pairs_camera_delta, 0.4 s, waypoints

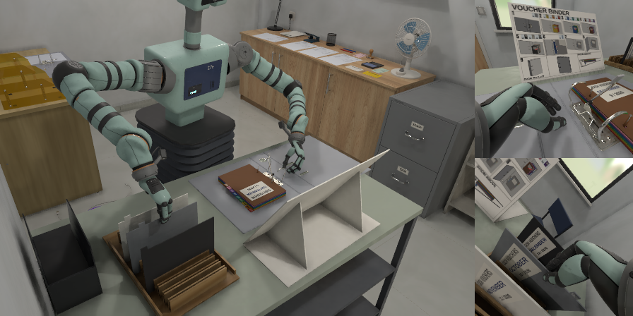R -193 155 960, -3 85 53, 64 42 -64, 0, tips 13 31 105, 18 44 106, 3 44 106. L 189 39 1393, -59 81 1, -60 -44 67, 13, tips 13 -26 105, 18 -52 105, 4 -53 105. Base. Camera 1601, 3 -85 -53

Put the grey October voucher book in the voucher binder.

R: position x=+0 y=-6 z=-4 thumb thumb_x=+2 thumb_y=+19 thumb_z=-8 index index_x=-2 index_y=-13 index_z=-6 middle middle_x=+0 middle_y=-4 middle_z=-4 | L: position x=+0 y=+0 z=+0 grip=+1 thumb thumb_x=+0 thumb_y=+0 thumb_z=+0 index index_x=+0 index_y=+0 index_z=+0 middle middle_x=+0 middle_y=+0 middle_z=+0
